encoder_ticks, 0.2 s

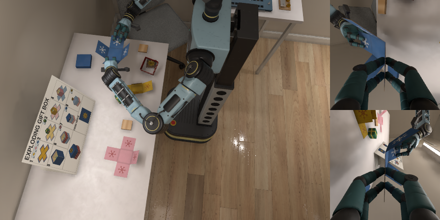R joints 61 52 -97 84 8 40 50, 520 -90 950, 27 95 -16, 0 17 99, 0, tips 18 -6 131, 19 6 130, -19 4 130, -19 -7 130. L joints 47 51 -59 103 91 -46 -46, 518 79 975, 28 -72 -63, -5 65 -76, 0, tips 19 6 130, 19 -5 131, -19 -6 130, -19 5 131. Torso joints 754. Base. Camera 165 760 2118, 3 -37 -93, -99 -13 2
2746,2638,947,3000,2137,2505,2614,0,18,-6,131,19,6,130,-19,4,130,-19,-7,130,2584,2630,1372,3222,3078,1527,1529,0,19,6,130,19,-5,131,-19,-6,130,-19,5,131,754,0,0,2048

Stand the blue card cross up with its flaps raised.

2856,2659,870,3069,2050,2417,2713,0,18,7,124,19,-15,117,-19,-17,117,-19,13,120,2584,2630,1372,3222,3078,1527,1528,0,19,-6,124,18,18,117,-20,12,120,-20,-19,116,754,0,0,2048
